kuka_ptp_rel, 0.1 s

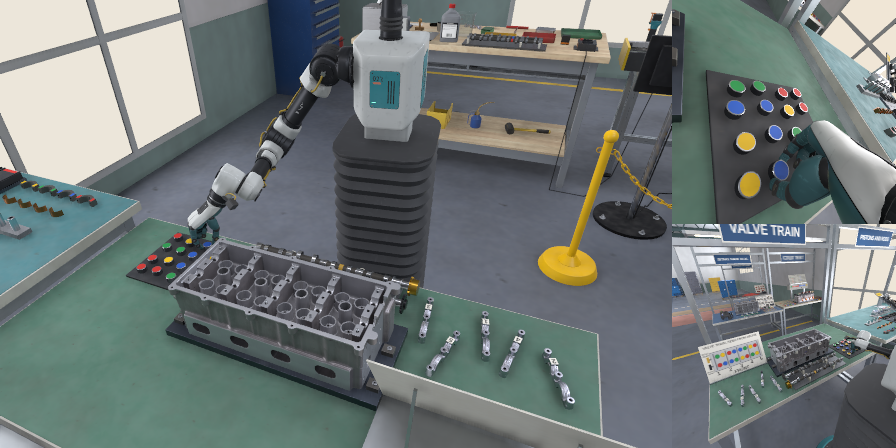R joints -8 36 103 3 -73 63, 391 -482 18, 0 0 -100, 63 -78 0, 12, tips 15 27 125, 15 65 125, 6 44 73, -10 40 65, -21 39 59. Torso joints 365. Base. Camera 1360 218 853, -79 -23 -57, -27 96 -3

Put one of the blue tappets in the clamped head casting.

PTP_REL {A1 -0.13, A2 0.90, A3 1.18, A4 0.75, A5 -1.06, A6 0.36}
GRIP(0.0)
SET_thumb({thumb_x 0.0, thumb_y 1.6, thumb_z -0.5})
SET_index({index_x 0.2, index_y -1.3, index_z 0.0})
SET_middle({middle_x 0.0, middle_y 0.1, middle_z -1.6})
SET_ring({ring_x 0.0, ring_y 0.0, ring_z -1.6})
SET_little({little_x 0.2, little_y 0.0, little_z -1.4})
